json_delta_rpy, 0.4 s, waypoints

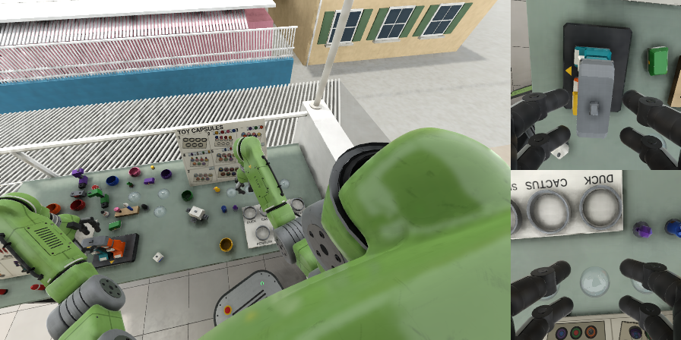R 444 -240 139, 0 0 -100, 43 90 0, 41, tips 18 -29 147, 18 28 146, -18 29 147, -18 -29 147. L 560 352 173, 0 -1 -100, 94 -34 0, 44, tips 19 30 146, 18 -31 147, -18 -31 147, -18 30 146. Base. Camera 95 -39 847, 48 -32 -82, -55 -84 0

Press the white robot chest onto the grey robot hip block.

{"right": {"position": {"x": -0.1, "y": -0.1, "z": -0.1}, "rotation": {"roll": 0.1, "pitch": 0.0, "yaw": 0.0}, "index": {"index_x": 0.0, "index_y": 0.1, "index_z": -0.1}, "middle": {"middle_x": 0.0, "middle_y": -0.1, "middle_z": 0.0}, "ring": {"ring_x": 0.0, "ring_y": 0.6, "ring_z": -0.5}}, "left": {"position": {"x": -11.0, "y": -75.8, "z": 12.9}, "rotation": {"roll": 0.0, "pitch": -0.1, "yaw": 31.1}, "grip": 0.36, "thumb": {"thumb_x": 0.0, "thumb_y": 0.1, "thumb_z": -0.4}, "index": {"index_x": 0.0, "index_y": -0.4, "index_z": -0.1}, "middle": {"middle_x": 0.0, "middle_y": -0.7, "middle_z": -0.1}, "ring": {"ring_x": 0.0, "ring_y": 0.6, "ring_z": -0.1}}, "base": {"forward": -0.2, "left": 0.0, "turn_left": 0.0}}
